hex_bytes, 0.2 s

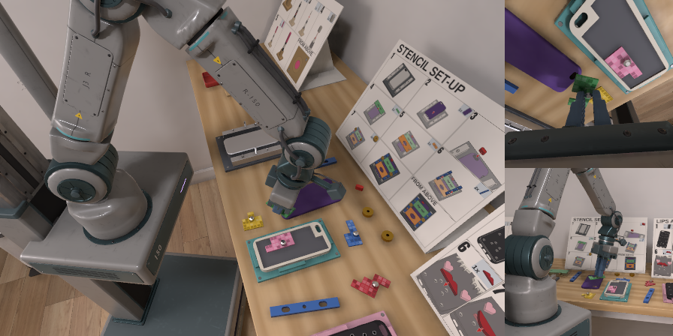R -3 569 412, -25 96 14, -40 3 -92, 11. Camera 644, -8 73 68, 99 11 0

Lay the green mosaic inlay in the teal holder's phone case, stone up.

818A397F48D6814ACEFFF
